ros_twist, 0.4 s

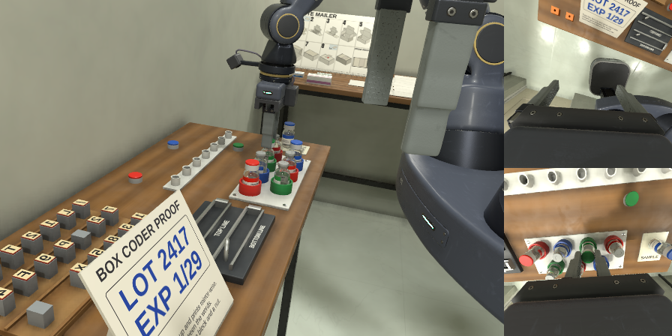R 400 -241 71, 0 0 -100, -23 -97 0, 24. L 329 292 282, 0 0 -100, 0 -100 0, 110. Camera 425 597 353, 0 -92 -38, -100 -4 9

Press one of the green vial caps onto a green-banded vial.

right_twist: {linear: {x: 0.001, y: -0.002, z: -0.010}, angular: {x: 0.00, y: 0.00, z: 0.00}}
right_gripper: {position: 0.016}
left_twist: {linear: {x: 0.000, y: 0.000, z: 0.000}, angular: {x: 0.00, y: 0.00, z: 0.00}}
left_gripper: {position: 0.110}
